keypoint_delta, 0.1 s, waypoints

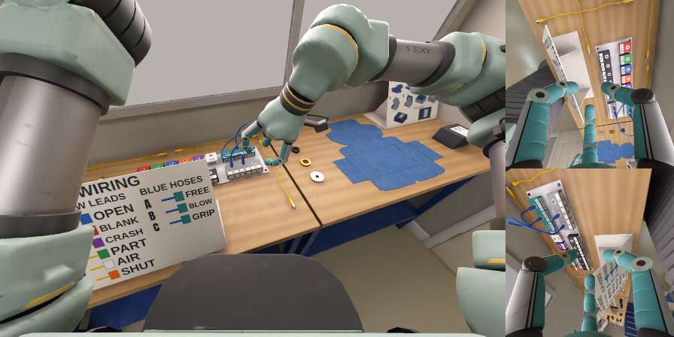R 22 272 325, -34 91 24, -42 8 -91, 45, tips 0 -30 147, 26 16 147, -26 15 147. L -429 175 324, 0 100 0, -56 0 83, 40, tips 0 28 147, 24 -14 147, -24 -14 147. Base. Head 0 46. Camera 578, 0 72 69, 100 0 0

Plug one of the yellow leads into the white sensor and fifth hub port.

R500500500499501496502500505i500500500m500500500 L500500500501500500501500501t500499500i500500500m500500500 B455574476 E502501
